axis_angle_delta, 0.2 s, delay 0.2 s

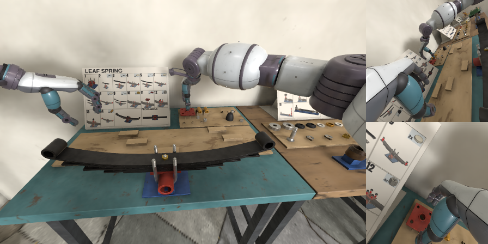R 990 -77 86, -2 0 -100, 100 1 -2, 96, tips 21 0 153, 30 116 154, 6 117 154. L 719 298 170, 17 -20 -97, -63 73 -26, 57, tips 21 -19 153, 30 -97 155, 6 -96 155. Base. Head -4 31. Camera 270 -6 396, 85 -6 -52, -7 -100 0

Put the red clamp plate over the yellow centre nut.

right position: 1.3 -0.2 -3.0; rotation: 0.09 -0.99 -0.06 0.7; gripper: 9.7; thumb: 0.0 0.0 0.0; index: 0.0 0.0 0.1; middle: 0.0 0.0 0.0
left position: 0.0 0.0 0.0; rotation: -0.95 0.15 -0.26 0.1; gripper: 5.7; thumb: 0.0 0.0 0.0; index: 0.0 0.0 0.0; middle: 0.0 0.0 0.0
base: 0.0 0.0 0.0
